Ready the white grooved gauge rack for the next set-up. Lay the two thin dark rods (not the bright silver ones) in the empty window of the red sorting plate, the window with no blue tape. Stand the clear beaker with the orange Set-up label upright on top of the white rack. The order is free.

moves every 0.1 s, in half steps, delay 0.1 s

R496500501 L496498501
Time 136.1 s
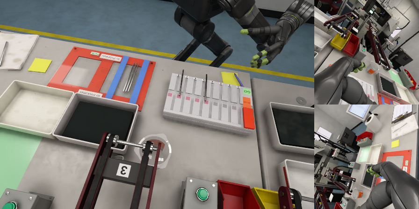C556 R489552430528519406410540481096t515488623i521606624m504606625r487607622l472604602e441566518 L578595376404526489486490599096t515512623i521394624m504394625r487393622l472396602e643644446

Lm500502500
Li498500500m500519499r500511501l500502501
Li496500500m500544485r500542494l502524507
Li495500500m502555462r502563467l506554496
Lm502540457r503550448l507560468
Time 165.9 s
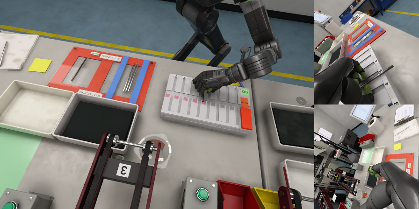C556 R488537429528519406410540481096t515488623i521606624m504606625r487607622l472604602e442550523 L554648371488599501598512486006t518468605i518438608m506456574r490460566l478461559e626633418

Li501506500
Li501506500
Lt500499501i500503500
Lt500499501i500500499
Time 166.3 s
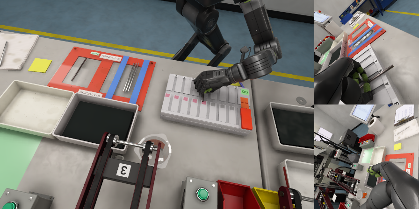C556 R488537429528519406410540481096t515488623i521606624m504606625r487607622l472604602e442550523 L553648371488599501598512486000t518463606i519445609m506456575r490460566l478461559e626633418

Lt500498500
Lt500501500i500503499m500500499
Lt500500499i501506498m500500497r500500498l501499498
Lr500500497
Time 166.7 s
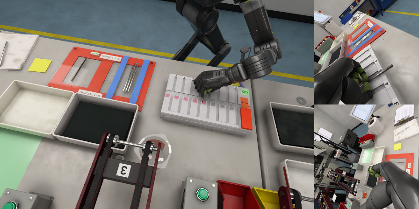C556 R488537429528519406410540481096t515488623i521606624m504606625r487607622l472604602e442550523 L553649371488599501598512486000t518462605i519445608m507456574r490460566l478461559e626633418

Lt501498499m500500497r500500497l501500497
L501498502t500497499m500500497r500500497l500500498
L501492502i500504498m500500497r500500497l500500498
L499482503t500496499m500500497r500500497l500499498
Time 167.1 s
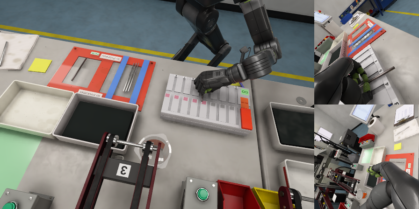C556 R488537429528519406410540481096t515488623i521606624m504606625r487607622l472604602e442550523 L554648371488599502598512486000t517463605i519447608m507456569r490460561l479460555e626633418

L498472501
L498464501i501505498m500500497r500499497l501499498
L498464501
L497470503t501495498m500500497r500499498l500499498
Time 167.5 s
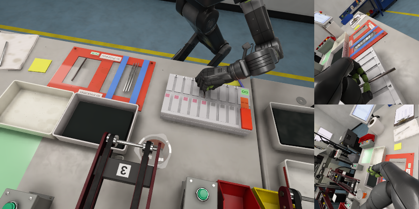C556 R488537429528519406410540481096t515488623i521606624m504606625r487607622l472604602e442550523 L554644370488599501598512486000t517463606i519447608m507456566r490459559l479459553e626632417

L499480503
Lm500499498r499499498l499499498
hold
hold
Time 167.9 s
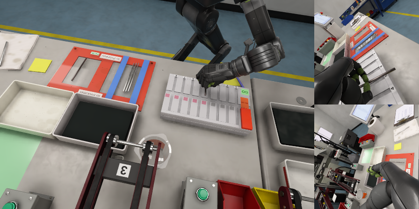C556 R488537429528519406410540481096t515488623i521606624m504606625r487607622l472604602e442550523 L554641371488599502598512486000t518463606i519447608m507455564r490458556l478458551e626630415

L488492503
L474486506
L452478509501500502500
L431472515501500504500
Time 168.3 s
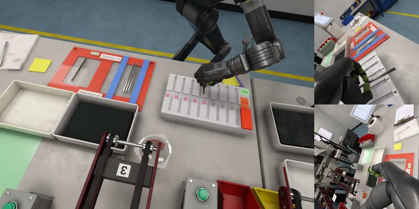C556 R488537429528519406410540481096t515488623i521606624m504606625r487607622l472604602e442550523 L551639371488599502598512486000t518463606i519447608m507455563r490458556l478458551e625630414

L410462517500500506500e460494460
L398456520501498508500
L392454520501498508500
L392454522501500508500
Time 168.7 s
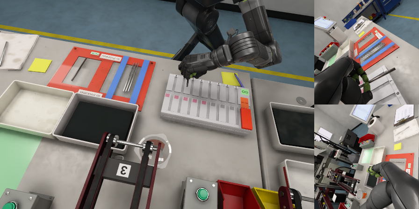C556 R488537429528519406410540482096t515488623i521606624m504606625r487607622l472604602e442550523 L533632374484599503598516486000t518463606i519447608m507455563r490458556l478458551e618628406

L391452523499500509500
L388452522500500511500e418492458
L390452521502498510500e408496464
L388452522502500510500e397496470
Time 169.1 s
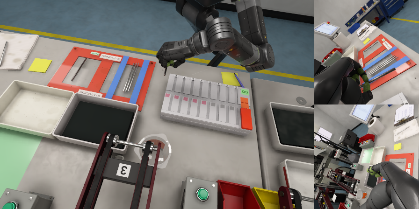C556 R488537429528519406410540482096t515488623i521606624m504606625r487607622l472604602e442550523 L509622378478598503597522486000t518463606i519447608m507455563r490458556l478458551e600624394

L389452523501500508500e396492477
L389454523501500508500e394492484
L391456523501498508500
L392462522499498509500
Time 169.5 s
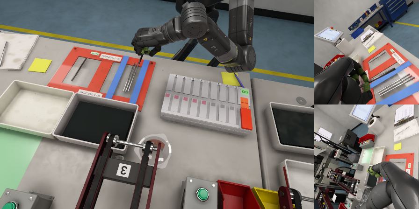C556 R488537429528519406410541482096t515488623i521606624m504606625r487607622l472604602e442550523 L487614382474597504596526487000t518463606i519447608m507455563r490458556l478458551e580622390

L397480522
L401504523498500505500
L405534521496500501500
L409556521496500500500
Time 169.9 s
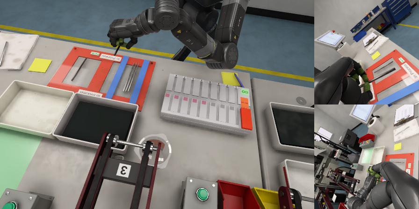C556 R488537429528519406410541482096t515488623i521606624m504606625r487607622l472604602e442549523 L467614385472596503595528487000t518463606i519447608m507455563r490458556l478458551e563621392

L413574520495498498500
L413582520494498496500
L413586520494498496500
L413584520494500496500
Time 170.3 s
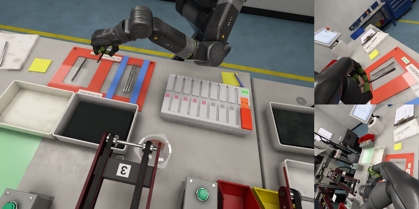C556 R488537429528519406410540482096t515488623i521606624m504606625r487607622l472604602e442549523 L451629388475597500596525487000t518463606i519447608m507455563r490458556l478458551e553624398

L415586519494500496500
L418584520492500497500
L426580519494498496500
L438572517495498498500
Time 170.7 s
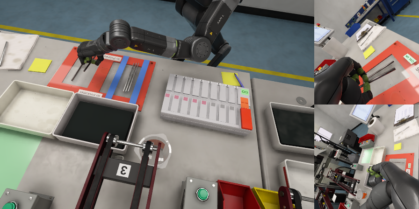C556 R488537429528519406410541482096t515488623i521606624m504606625r487607622l472604602e442549523 L435645391478597496597521486000t518463606i519447608m507455563r490458556l478458551e541624405

L457562511
L473552509497500499500
L489538504498500501500
L497528503
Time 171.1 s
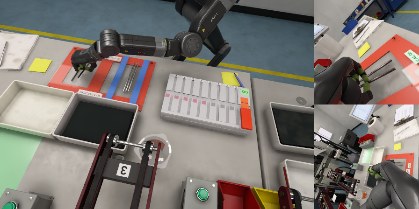C556 R488537429528519406410541482096t515488623i521606624m504606625r487607622l472604602e442549523 L428656393479598495597520486000t518463606i519447608m507455563r490458556l478458551e535624409

L501518502
L501510502
L501504502
hold
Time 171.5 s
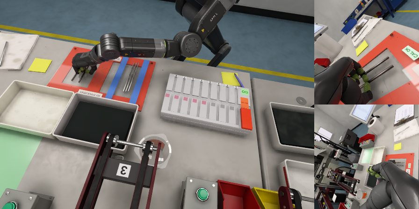C556 R488537429528519406410540481096t515488623i521606624m504606625r487607622l472604602e442549523 L428658393478597494597521486000t518463606i519447608m507455563r490458556l478458551e535625410

hold
Lt500498499i500502499r500499500
L501500504t500500501i500501500r500500499
Lt500501500i500499500r500501500
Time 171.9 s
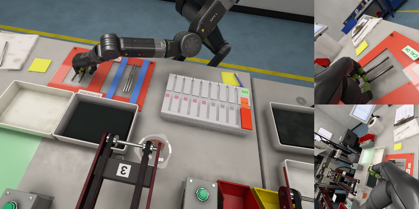C556 R488537429528519406410541481096t515488623i521606624m504606625r487607622l472604602e442549523 L428658393478597494597521486000t517463606i519447609m507455563r490458556l478458551e535625410

L503498503t500502500i500498500r500501500
L503496503t501503500i500497500
L503494501t501504501i500497500r500499500
L501494502t500508501i499492499m500501504r500500503l501502503
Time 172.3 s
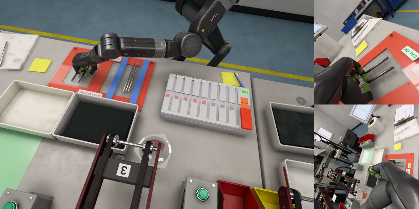C556 R488537429528519406410541481096t515488623i521606624m504606625r487607622l472604602e442549523 L428658393479598494597520486001t518465606i519444609m507455563r490459556l478458551e536625410

Lm500502507r500501503l500501503
Lt499506501m500502507r500501507l501502506
Li500499500m500500506l501501503
Lr500500503
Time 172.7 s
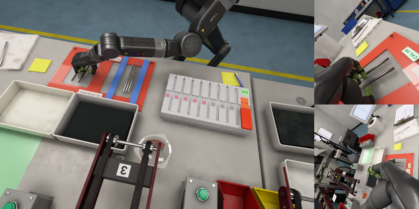C556 R488537429528519406410541481096t515488623i521606624m504606625r487607622l472604602e442549523 L428658393478597494597521486010t517472606i518437608m507457571r490460561l478460555e536625410

L503494501t499509501i499494500m499499503r500500502l500500502
L503488501t499510501r500500502
L507474495496502501500t499509500m500500501r500500502
L513458488493504505500t500500499i500499500r500500502l500500502
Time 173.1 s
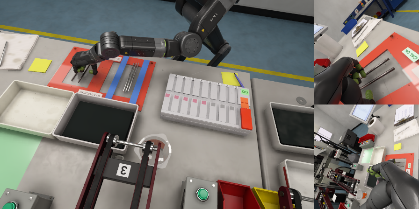C556 R488537429528519406410541481096t515488623i521606624m504606625r487607622l472604602e442549523 L428657393479598494597520486022t516480607i517432608m506456574r490460564l478460558e536624410

L527442476488506507500t501495499
L543432461483510511500t501493500l501500501
L557426449476514514500
L566424439470516516500t500498500
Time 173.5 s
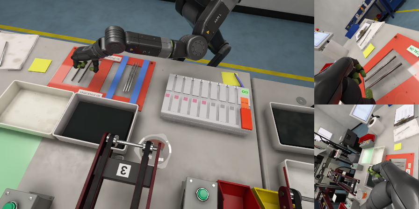C556 R488537429528519406410541481096t515488623i521606624m504606625r487607622l472604602e442549523 L435644385471594484594525477017t517475607i517431608m506456574r490460566l479460559e544624403

L570424433468518517500l500501500
L571426430468518517500
L571436430470518516500
L573446430471516514500
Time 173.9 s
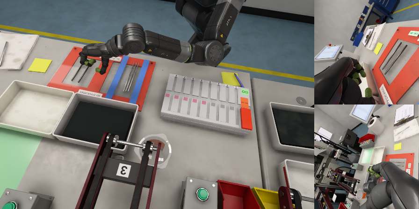C556 R488537429528519406410540481096t515488623i521606624m504606625r487607622l472604602e442549523 L448630371458585469587529460016t517475607i517431608m506456574r490460566l479461559e558622394

L574462427473514509500
L576482426475512503500
L575498424478510500500
L574506423480510497500
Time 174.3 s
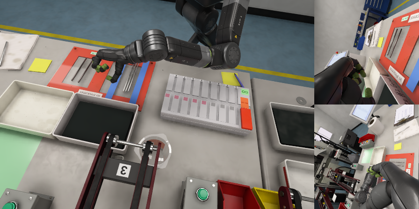C556 R488537429528519406410540481096t515488623i521606624m504606625r487607622l472604602e442549523 L461625358452578460583525449016t517475607i517431608m506456574r490460566l478461559e568620390

L574510423479510496500
L574508423479508496500
L575510424481508495500
L576510422481508495500
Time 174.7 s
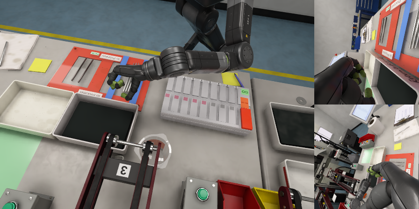C556 R488537429528519406410541481096t515488623i521606624m504606625r487607622l472604602e442550523 L478627340451572451579514441016t517475607i517431608m506456574r490460566l478461559e580617387

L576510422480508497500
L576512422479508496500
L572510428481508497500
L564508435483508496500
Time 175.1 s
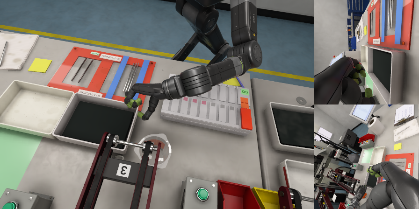C556 R488537429528519406410540481096t515488623i521606624m504606625r487607622l472604602e442550523 L491629326450567446576505436016t517475607i517431608m506456574r490460566l478461559e585615386

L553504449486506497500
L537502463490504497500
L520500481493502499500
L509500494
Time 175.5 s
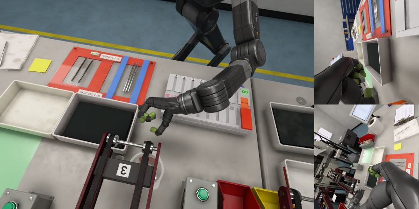C556 R488537429528519406410541481096t515488623i521606624m504606625r487607622l472604602e442550523 L500631316448563442574499432016t517475607i517431608m506456574r490460566l478461559e587612385

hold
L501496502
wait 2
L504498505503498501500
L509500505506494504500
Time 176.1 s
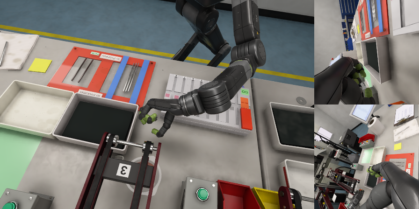C556 R488537429528519406410541481096t515488623i521606624m504606625r487607622l472604602e442550523 L501631315448563442574498432016t517475607i517431608m506456574r490460566l478461559e587612385

L516502507512488508500
L523504508516484513500
L530506510522480517500
L534508510525478520500
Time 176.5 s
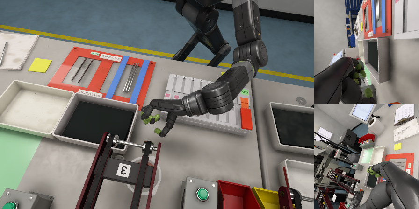C556 R488537429528519406410541481096t515488623i521606624m504606625r487607622l472604602e442550523 L504632316449565443579509439016t517475607i517431608m506456574r490460566l478461559e593615387

L534508510528476521500
L534508510529476523500
L532508509528478521500
L531508507530480520500
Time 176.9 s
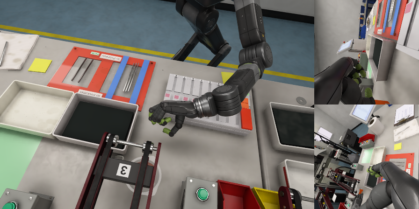C556 R488537429528519406410540481096t515488623i521606624m504606625r487607622l472604602e442550523 L511634318448568448584531456016t517475607i517431608m506456574r490460566l478461559e600620392

L528506506532480520500
L527506504533480519500
L525506503533482517500
L522504502533482517500
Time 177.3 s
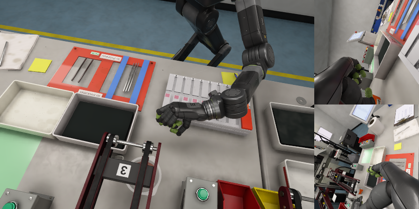C556 R488537429528519406410540481096t515488623i521606624m504606625r487607622l472604602e442550523 L516636319446571455584547474016t517475607i517431608m506456574r490460566l478461559e604623395

L522504502535482516500e520504511
L520502501534482514500
L518500497535482512500
L516502498537482511500
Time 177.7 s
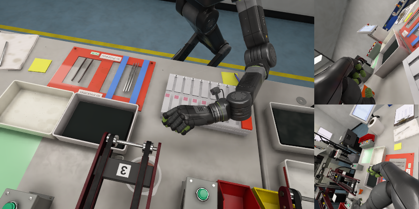C556 R488537429528519406410540481096t515488623i521606624m504606625r487607622l472604602e442550523 L520637319443574465580560497016t517475607i517431608m506456574r490460566l478461559e608624397

L516500496537482511500
L513500495536482509500
L511498491537482507500
L510500492536482505500
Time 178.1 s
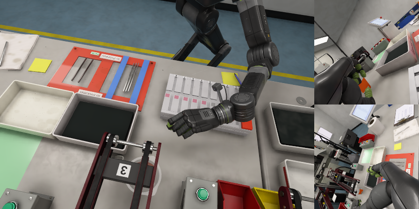C556 R488537429528519406410540481096t515488623i521606624m504606625r487607622l472604602e442550523 L523638318441577477574564521016t517475607i517431608m506456574r490460566l478461559e610623397

L507498491536482505500
L505498491536480505500
L504496490538478502500
L504498490538478502500e513466484
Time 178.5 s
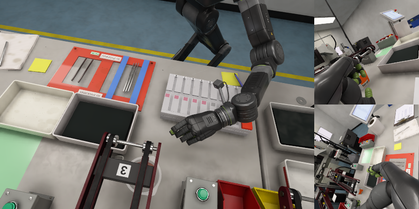C556 R488537429528519406410540481096t515488623i521606624m504606625r487607622l472604602e442550523 L525639316440579489568558546016t517475607i517431608m506456574r490460566l478461559e612620396

L502494488535478501500
L502496488535476501500
L499494487534476499500
L499496487533474497500
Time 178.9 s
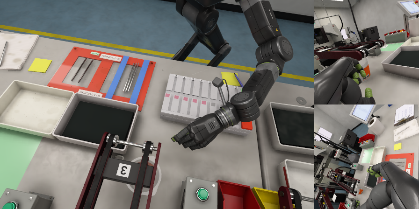C556 R488537429528519406410540481096t515488623i521606624m504606625r487607622l472604602e442550523 L525639314440580500559544568016t517475607i517431608m506456574r490460566l478461559e614613393

L497494486532472498500
L496496489530470499500
L493494488527468498500
L494496490527468498500
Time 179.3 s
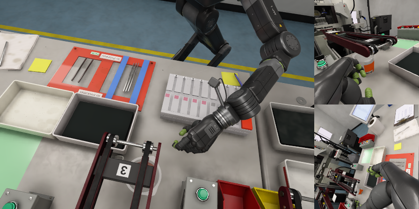C556 R488537429528519406410540482096t515488623i521606624m504606625r487607622l472604602e442550523 L525638312440580507545527585016t517475607i517431608m506456574r490460566l478461559e614606389

L493494488525466498500
L494496490523464499500
L491494489520462501500
L492496490518462501500
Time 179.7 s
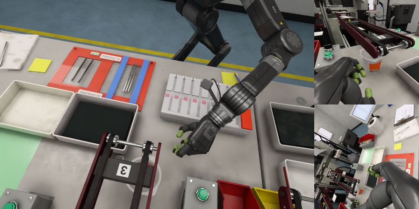C556 R488537429528519406410540482096t515488623i521606624m504606625r487607622l472604602e442550523 L523638309439579506521509597016t517475607i517431608m506456574r490460566l478461559e611603387

L490498491516460502500
L491498493513458501500
L489498494508458503500
L490498496504458505500
